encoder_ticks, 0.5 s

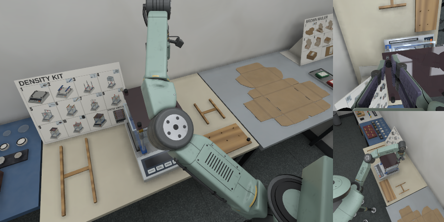R joints -11 116 74 61 72 115 73, 744 -223 1110, -1 0 -100, -76 66 1, 12. Torso joints 606. Base. Camera 425 235 1542, 34 -55 -76, -84 -54 1
1918,3373,2894,2745,2865,3361,2881,12,606,0,0,2048

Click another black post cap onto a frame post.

1919,3369,2899,2749,2871,3353,2882,0,606,0,0,2048
